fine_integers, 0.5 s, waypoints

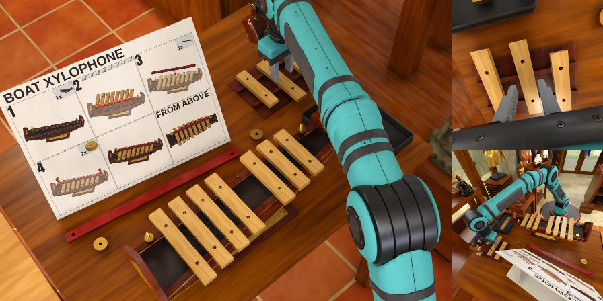R 971 -243 56, 0 0 -100, -18 98 0, 35. Camera 160 292 1140, 52 -24 -82, -49 -87 -5
97073,-24340,5584,2770,-31281,-10,3512

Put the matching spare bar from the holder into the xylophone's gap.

97027,-24341,2915,2774,-31287,-7,3512
